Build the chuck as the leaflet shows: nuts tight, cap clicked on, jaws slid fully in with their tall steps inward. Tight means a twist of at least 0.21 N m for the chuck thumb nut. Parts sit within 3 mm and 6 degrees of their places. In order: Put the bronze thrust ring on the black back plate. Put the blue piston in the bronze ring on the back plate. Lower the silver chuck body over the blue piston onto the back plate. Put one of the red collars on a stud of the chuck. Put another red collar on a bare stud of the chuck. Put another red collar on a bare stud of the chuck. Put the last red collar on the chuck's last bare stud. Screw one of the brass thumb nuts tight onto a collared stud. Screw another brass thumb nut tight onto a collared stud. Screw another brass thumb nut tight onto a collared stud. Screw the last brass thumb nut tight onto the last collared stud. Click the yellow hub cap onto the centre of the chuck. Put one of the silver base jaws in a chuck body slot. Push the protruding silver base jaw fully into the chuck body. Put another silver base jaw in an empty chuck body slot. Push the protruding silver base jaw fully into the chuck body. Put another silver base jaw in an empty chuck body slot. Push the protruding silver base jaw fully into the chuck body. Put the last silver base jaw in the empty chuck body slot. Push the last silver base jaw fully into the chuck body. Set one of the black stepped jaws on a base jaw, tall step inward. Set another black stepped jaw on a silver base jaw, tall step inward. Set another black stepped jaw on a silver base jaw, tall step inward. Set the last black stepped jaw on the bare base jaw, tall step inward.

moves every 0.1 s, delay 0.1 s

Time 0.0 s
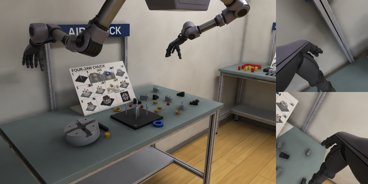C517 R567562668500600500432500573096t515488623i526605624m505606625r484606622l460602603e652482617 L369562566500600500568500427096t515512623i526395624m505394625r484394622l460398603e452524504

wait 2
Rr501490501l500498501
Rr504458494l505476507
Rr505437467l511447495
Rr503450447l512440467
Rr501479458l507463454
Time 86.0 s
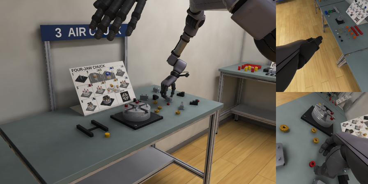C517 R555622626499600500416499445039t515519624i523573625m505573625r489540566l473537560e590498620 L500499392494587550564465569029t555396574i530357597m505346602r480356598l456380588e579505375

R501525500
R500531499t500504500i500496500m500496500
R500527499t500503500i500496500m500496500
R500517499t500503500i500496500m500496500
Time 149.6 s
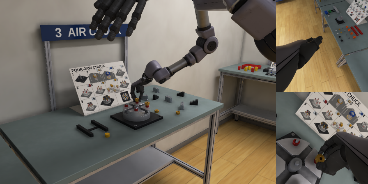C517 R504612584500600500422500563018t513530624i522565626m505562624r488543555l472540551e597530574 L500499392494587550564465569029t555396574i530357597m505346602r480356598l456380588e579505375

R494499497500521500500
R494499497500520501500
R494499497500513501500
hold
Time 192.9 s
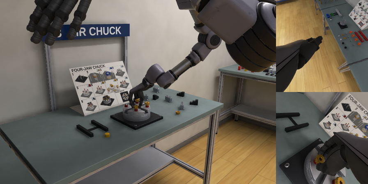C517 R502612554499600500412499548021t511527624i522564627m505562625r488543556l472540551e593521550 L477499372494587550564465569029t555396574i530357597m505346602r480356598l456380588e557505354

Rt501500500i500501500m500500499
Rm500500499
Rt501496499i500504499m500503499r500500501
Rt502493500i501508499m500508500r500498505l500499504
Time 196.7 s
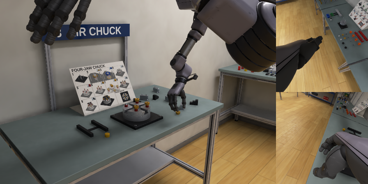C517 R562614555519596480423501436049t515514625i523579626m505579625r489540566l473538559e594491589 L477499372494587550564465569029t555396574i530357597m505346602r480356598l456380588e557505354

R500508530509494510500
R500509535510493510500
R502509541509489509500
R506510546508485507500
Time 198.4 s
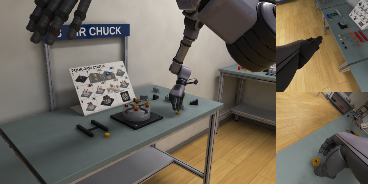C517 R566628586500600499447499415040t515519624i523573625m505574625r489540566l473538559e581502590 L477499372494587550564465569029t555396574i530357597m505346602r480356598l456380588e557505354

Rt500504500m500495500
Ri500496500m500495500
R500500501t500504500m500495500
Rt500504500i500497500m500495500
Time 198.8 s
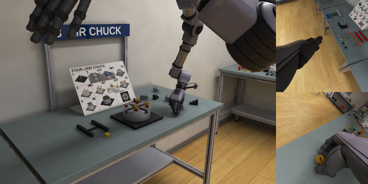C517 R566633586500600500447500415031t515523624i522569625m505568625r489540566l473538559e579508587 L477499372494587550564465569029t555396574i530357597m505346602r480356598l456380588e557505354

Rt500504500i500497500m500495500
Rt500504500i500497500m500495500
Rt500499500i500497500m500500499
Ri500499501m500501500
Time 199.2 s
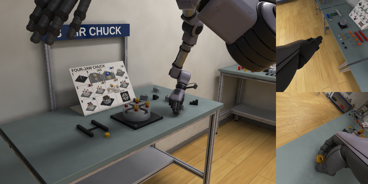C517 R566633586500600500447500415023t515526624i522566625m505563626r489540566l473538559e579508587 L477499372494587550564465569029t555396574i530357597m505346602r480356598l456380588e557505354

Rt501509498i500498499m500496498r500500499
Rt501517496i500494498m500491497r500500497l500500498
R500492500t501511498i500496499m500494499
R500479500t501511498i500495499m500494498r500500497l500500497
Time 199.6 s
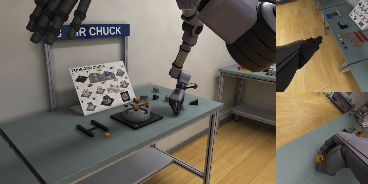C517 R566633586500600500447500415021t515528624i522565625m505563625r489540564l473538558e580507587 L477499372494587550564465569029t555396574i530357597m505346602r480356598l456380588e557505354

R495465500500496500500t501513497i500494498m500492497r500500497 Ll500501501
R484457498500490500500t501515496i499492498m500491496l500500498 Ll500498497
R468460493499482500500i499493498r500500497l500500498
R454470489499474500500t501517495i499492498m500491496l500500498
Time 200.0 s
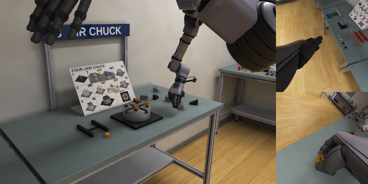C517 R563621586500600501453501412020t515528624i522565625m505562625r489540561l473538556e582494596 L478499372494587550564465569029t555396574i530357597m505346602r480356598l456381590e557505354

R443480486499468501500t501519494i499491497m500490496r500501497l500501498
R438484486500465500500t501520493l500501498
R438485487500464500500m500489495r500501498l500501498
R438486488500464500500r500501499
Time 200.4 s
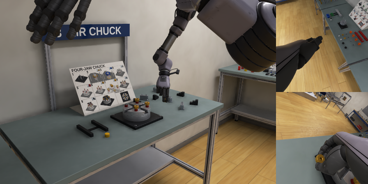C517 R542611580500600500492500400020t515529624i522564625m505562625r488541557l473538553e571488604 L477499372494587550564465569029t555396574i530357597m505346602r480356598l456380588e557505354

R440487489500465500500
R440487488500465500500r500502499l500501499
R439487487501465500500
R439487487501465500500
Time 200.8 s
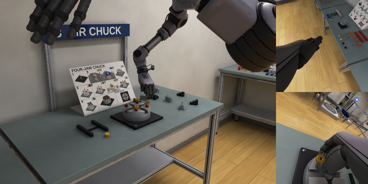C517 R514604575500600500548500412020t515529624i522564625m505562625r488543556l472539551e556504598 L477499372494587550564465569029t555396574i530357597m505346602r480356598l456380588e557505354

R443492488500467500500
R450501490500471500500
R463512491500479500500
R479521493500488500500
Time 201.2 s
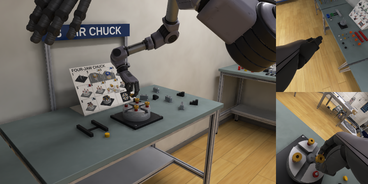C517 R492602571499600500581500441020t515529624i522564625m505562625r488543556l472540551e541523579 L477499372494587550564465569029t555396574i530357597m505346602r480356598l456380588e557505354

R493520496500495499500
R500512498
R501504499
Rt501513497i500494499m500492497l500501500
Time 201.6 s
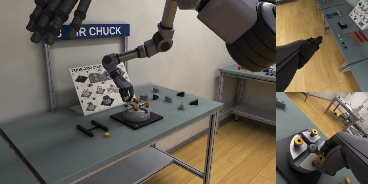C517 R488608569500600500585499447020t515529624i522564625m505562625r488543556l472540551e537527573 L477499372494587550564465569029t555396574i530357597m505346602r480356598l456380588e557505354

hold
Ll500501501
R500501500t501514496 Ll500498497
R499503500501500501500
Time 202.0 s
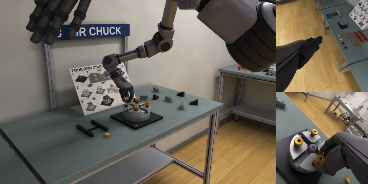C517 R488608569500600500585500447020t515528624i522564625m505562625r488543556l472541551e537527573 L477499372494587550564465569029t555396574i530357597m505346602r480356598l456380589e557505354

R498505500
R498507500
R499507500
R500504500
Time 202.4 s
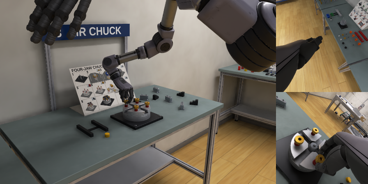C517 R488610569499600501585501447020t515528624i522565625m505562625r488543556l472541551e536528571 L477499372494587550564465569029t555396574i530357597m505346602r480356598l456380588e557505354

Rt501516495i500493497m500491496
Rt502518494i499492497m500490495
Rt502520493i499491497m500489495
R500501500500501500500t502520494
R500501500500507500500
R500501500500517500500
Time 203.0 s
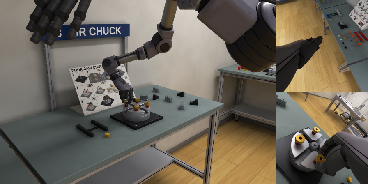C517 R488611569499600501585501447020t515528624i522564625m505562625r488543556l472541551e536528570 L477499372494587550564465569029t555396574i530357597m505346602r480356598l456380588e557505354

R500501500499531500500
R500501500499544501500
R500501500500550501500
R500500499499551500500
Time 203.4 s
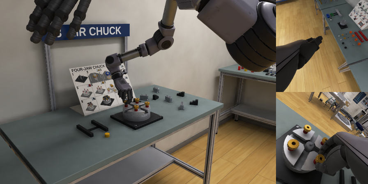C517 R488611569499600501558501418020t515528624i522564625m505562624r488543556l472541551e540523579 L477499372494587550564465569029t555396574i530357597m505346602r480356598l456380588e557505354

R500500499499551500500
R501500499499548501500
R501500499499531501500 Ll500501501
R500500499499513501500 Ll500498497
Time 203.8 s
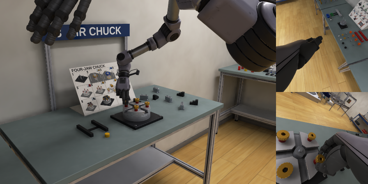C517 R488611569500600501491501400020t515528624i522564625m505562624r488543556l472541551e550514590 L477499372494586550564465569029t555396574i530357597m505346602r480356598l456380588e557505354

hold
hold
Rt502516496i500495499m500492497
R500499499t501505499i500498500m500497499
Rt500499500i500501500m500501500
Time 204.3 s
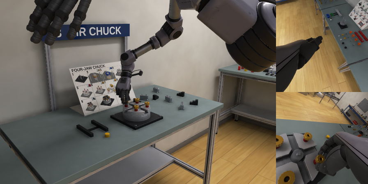C517 R488611569499600501480500402020t514528624i522564625m505562625r488543556l472541551e552512592 L477499372494587550564465569029t555396574i530357597m505346602r480356598l456380588e557505354

R500499498
R500499497i500501500m500501500
R501500494t500500499i500501500m500501500
R506500490t500499499i500503500m500503500
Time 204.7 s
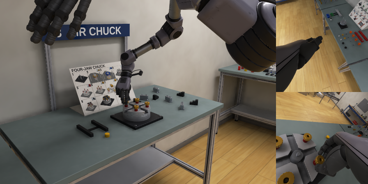C517 R488611569499600500480500402025t514524625i522565625m505563625r488543556l472541551e553512592 L477499372494587550564465569029t555396574i530357597m505346602r480356598l456380588e557505354

R510500485t501499499i500505500m500507500r500499503l500499502
R510500481r500499505l501498505
R505501480t503506500r500499505l501497505
R493500483t501507500r500499505l500498505
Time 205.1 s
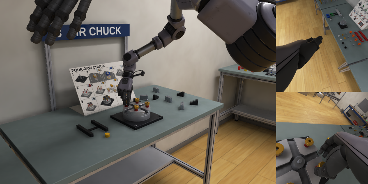C517 R491611563500600500480500402036t515518624i523570625m505570625r488542559l473539554e557513590 L478499372494587550564465569029t555396574i530357597m505346602r480356598l456380588e557505354

R483500489t501505500i500501500m500501500r500499504l500499504
R477500499r500498504
R477500509t497501500
R485500518t496497500r500499502
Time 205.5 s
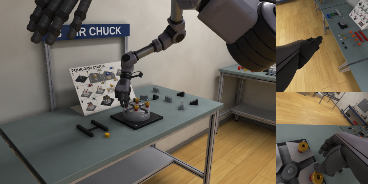C517 R486611559500600500480500402029t519527624i523571625m505571625r489541564l473537559e555517586 L478499372494587550564465569029t555396574i530357597m505346602r480356598l456380588e557505354

R497500522t495494501
R509501518t497492501 Ll500501501
R518502511t499490502 Ll500498497
R523502502t502490502
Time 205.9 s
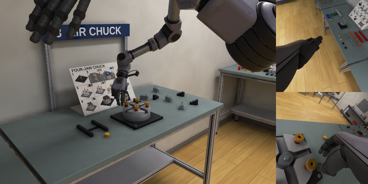C517 R483611565499600500480500402027t512529623i523571625m505571625r489540566l473537559e551515589 L477499372494587550564465569029t555396574i530357597m505346602r480356598l456380589e557505354

R524502493t506494501
R518501485t508501500
R508501481t507506500
R494500484t504507500
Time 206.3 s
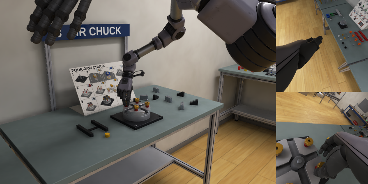C517 R491611564499600501480500402041t514515625i523571625m505571625r489540566l473537559e556513590 L478499372494587550564465569029t555396574i530357597m505346602r480356598l456380588e557505354

R483500489t501506500
R478500499t498504499
R477500509t495502499
R485500519t493498500
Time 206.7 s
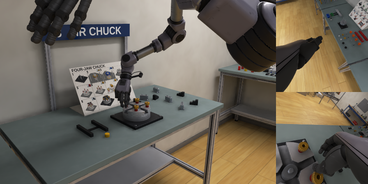C517 R486611559500600500479500402030t521525624i523571625m505571625r489540566l473537559e555517586 L478499372494587550564465569029t555396574i530357597m505346602r480356598l456380588e557505354

R496500523t494494501
R509501519t496492501
R518501511t499491501
R522501500t501493501
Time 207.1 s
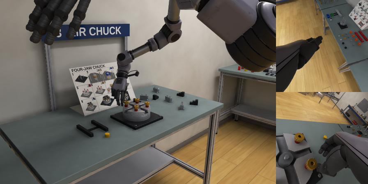C517 R483611565499600500480500402030t512526624i523571625m505571625r489540566l473537559e551515589 L477499372494587550564465569029t555396574i530357597m505346602r480356598l456380588e557505354

R524501492t505496501
R518502485t507502501
R508501482t507508500
R493500484t504509500
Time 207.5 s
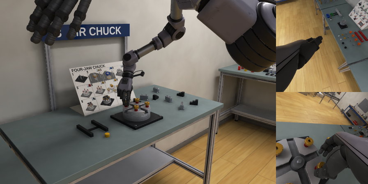C517 R491611563499600501480500402041t514515625i523571625m505571625r489540566l473537559e557514589 L478499372494587550564465569029t555396574i530357597m505346602r480356598l456380588e557505354

R483500489t502508499
R478500499t500506499
R477500509t497504499
R485500518t495499500 Ll500501501
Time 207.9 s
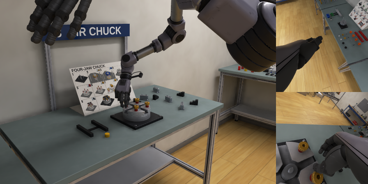C517 R486611559500600500479500402029t520526624i523571625m505571625r489540566l473537559e555517586 L478499372494587550564465569029t555396574i530357597m505346602r480356598l456380588e557505354

R497500521t495494501 Ll500498497
R510501518t496492501
R518502512t498490502
R523502502t501489502
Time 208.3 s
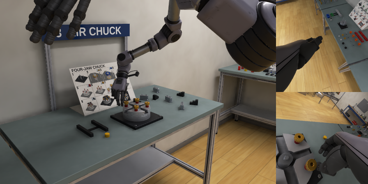C517 R483611565499600500480500402026t513530623i523571625m505571625r489540566l473537559e551515588 L477499372494587550564465569029t555396574i530357597m505346602r480356598l456381589e557505354

R525502494t506492502
R521502486t509499501
R510501481t508506500
R494500483t504508499
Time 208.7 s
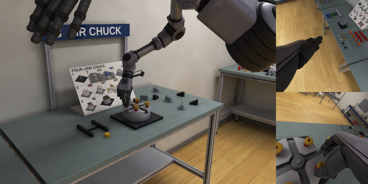C517 R491611564499600501480500402042t514514625i523571625m505571625r489540566l473537559e556513590 L478499372494587550564465569029t555396574i530357597m505346602r480356598l456380588e557505354

R483500489t502506499
R478500499t499504499
R477500510t495502500
R485500519
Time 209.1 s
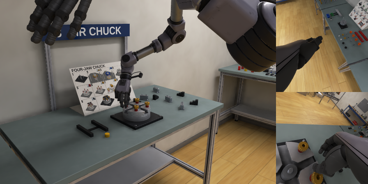C517 R486612559500600500479500402031t521525624i523571625m505571625r489540566l473537559e555517586 L478499371494587550564465569029t555396574i530357597m505346602r480356598l456380588e557505354

R497500522t494494501
R511501518t496492501
R518502511t499491501
R523502502t501492501
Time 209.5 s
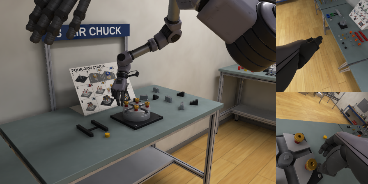C517 R483611566499600500480500402030t510526623i523571625m505571625r489540566l473537559e551515589 L477499372494587550564465569029t555396574i530357597m505346602r480356598l456380588e557505354

R524501493t505495501
R518501485t508502501
R509501481t507507500 Ll500501501
R494501483t504509500 Ll500498497
